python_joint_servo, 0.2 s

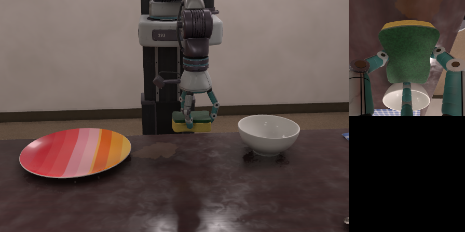R joints -5 66 72 42 -145, 520 42 92, 1 0 -100, -87 50 -1, 53, tips 0 -30 124, 31 18 124, -29 17 124. Torso joints 880. Camera 1423 -60 464, -93 5 -37, 6 100 -1
arm.servo_j([-0.090, 1.145, 1.256, 0.730, -2.526])
arm.gripper.move(0.053)
arm.move_thumb(0.000, -0.030, 0.124)
arm.move_index(0.031, 0.018, 0.124)
arm.move_middle(-0.029, 0.017, 0.124)
torso.move(0.880)

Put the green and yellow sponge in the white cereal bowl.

arm.servo_j([-0.193, 1.135, 1.229, 0.757, -2.424])
arm.gripper.move(0.038)
arm.move_thumb(0.000, -0.025, 0.123)
arm.move_index(0.023, 0.013, 0.122)
arm.move_middle(-0.024, 0.013, 0.123)
